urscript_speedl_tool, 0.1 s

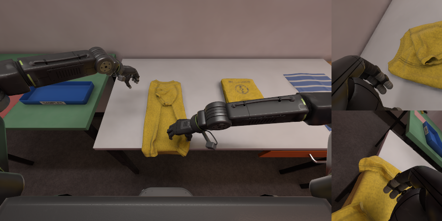R 58 501 215, 0 100 0, -98 0 18, 54, tips 13 7 105, 18 73 106, 3 73 105, -11 73 103, -23 75 92. L -159 440 473, 0 100 1, -57 0 -82, 30, tips 13 -18 105, 17 -60 106, 4 -61 105, -11 -61 102, -23 -63 92. Base. Head 0 54. Camera 1383, 0 81 58, 100 0 0

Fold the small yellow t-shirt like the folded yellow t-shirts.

speedl(in_tool([0.003, 0.000, 0.038, 0.00, 0.00, 0.00]), a=5) # right
rq_move(86) # right
set_thumb([0.001, 0.018, 0.000]) # right
set_index([0.000, -0.022, 0.001]) # right
set_middle([0.000, -0.025, 0.000]) # right
set_ring([0.000, -0.026, 0.000]) # right
set_little([0.000, -0.021, -0.001]) # right
speedl(in_tool([0.000, 0.000, 0.000, 0.00, 0.00, 0.00]), a=5) # left
rq_move(161) # left
set_thumb([0.000, 0.000, 0.000]) # left
set_index([0.000, 0.000, 0.000]) # left
set_middle([0.000, 0.000, 0.000]) # left
set_ring([0.000, 0.000, 0.000]) # left
set_little([0.000, 0.000, 0.000]) # left
set_base([0.000, 0.000, 0.00])
set_head([0.00, 0.00])
